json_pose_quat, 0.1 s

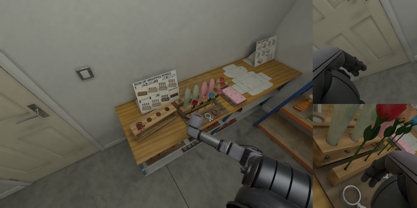R 311 -594 116, 5 -2 -100, 10 -99 3, 66, tips 15 6 124, 24 87 125, 5 87 125, -11 40 66, -27 38 60. L 475 359 253, 0 0 -100, -100 0 0, 96, tips 15 12 123, 26 -105 124, 5 -106 125, -16 -106 122, -40 -102 103. Base. Head -48 52. Camera 210 -56 944, 41 -46 -79, -74 -67 0
{"right": {"position": [0.311, -0.594, 0.116], "rotation": [0.012, 0.998, 0.051, 0.023], "gripper": 0.066, "thumb": [0.015, 0.006, 0.124], "index": [0.024, 0.087, 0.125], "middle": [0.005, 0.087, 0.125], "ring": [-0.011, 0.040, 0.066], "little": [-0.027, 0.038, 0.060]}, "left": {"position": [0.475, 0.359, 0.253], "rotation": [0.001, 0.707, -0.707, 0.000], "gripper": 0.096, "thumb": [0.015, 0.012, 0.123], "index": [0.026, -0.105, 0.124], "middle": [0.005, -0.106, 0.125], "ring": [-0.016, -0.106, 0.122], "little": [-0.040, -0.102, 0.103]}, "base": [0.000, 0.000, 0.000], "head": [-0.839, 0.908]}

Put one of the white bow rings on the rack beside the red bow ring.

{"right": {"position": [0.305, -0.622, 0.085], "rotation": [0.012, 0.999, 0.047, 0.023], "gripper": 0.067, "ring": [-0.012, 0.040, 0.065], "little": [-0.027, 0.037, 0.059]}, "left": {"position": [0.476, 0.359, 0.253], "rotation": [0.000, 0.707, -0.707, 0.000]}}
